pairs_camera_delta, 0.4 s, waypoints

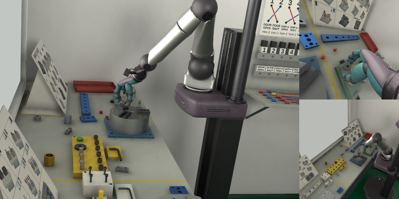R -119 9 1814, -9 95 30, -75 -27 61, 44, tips 15 17 124, 23 76 125, 6 76 125, -10 40 66, -21 39 60. Base. Camera 631, 11 -95 -30

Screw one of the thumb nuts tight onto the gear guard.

position x=-2 y=-3 z=-1 rotation rx=+4.1 ry=-36.1 rz=-10.4 thumb thumb_x=+0 thumb_y=+0 thumb_z=+0 index index_x=+0 index_y=+0 index_z=+0 ring ring_x=+0 ring_y=+0 ring_z=-1 little little_x=+0 little_y=+0 little_z=+0 | base forward=+0 left=+0 turn_left=+0.0
